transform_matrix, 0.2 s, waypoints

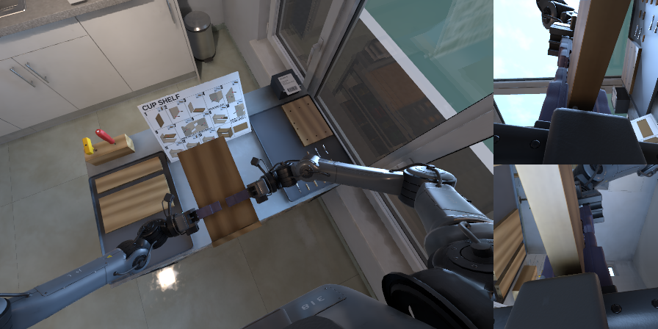R 332 -18 279, -2 100 0, -22 0 98, 20. L 333 27 279, 0 -100 0, 22 0 -97, 20. Base. Camera 208 -21 961, 30 -13 -94, -40 -92 0
right matrix: -0.975 -0.220 -0.023 0.332 -0.023 -0.001 1.000 -0.018 -0.220 0.975 -0.004 0.279; gripper: 0.020
left matrix: -0.975 0.222 0.001 0.333 -0.001 -0.001 -1.000 0.027 -0.222 -0.975 0.001 0.279; gripper: 0.020
base: 0.000 0.000 0.000

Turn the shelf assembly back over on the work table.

right matrix: -0.936 -0.352 -0.023 0.326 -0.020 -0.012 1.000 -0.020 -0.353 0.936 0.004 0.280; gripper: 0.000
left matrix: -0.933 0.359 0.001 0.328 -0.001 0.000 -1.000 0.025 -0.359 -0.933 0.001 0.281; gripper: 0.000
